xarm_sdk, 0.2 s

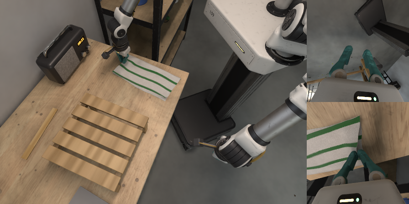R 541 -194 45, -1 0 -100, 61 -80 -1, 0. L 363 367 115, -25 -19 -95, -75 -58 31, 26. Camera 658 425 771, -20 -42 -88, -92 38 3
right.set_servo_cartesian([541.0, -193.7, 45.5, -179.5, 0.2, 37.2])
right.set_gripper_position(0)
left.set_servo_cartesian([362.6, 367.3, 115.2, 161.9, 0.0, -52.3])
left.set_gripper_position(309)

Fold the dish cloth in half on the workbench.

right.set_servo_cartesian([547.0, -202.2, 29.5, -179.9, 0.1, 37.3])
left.set_servo_cartesian([362.4, 367.3, 115.3, 161.9, 0.0, -52.3])
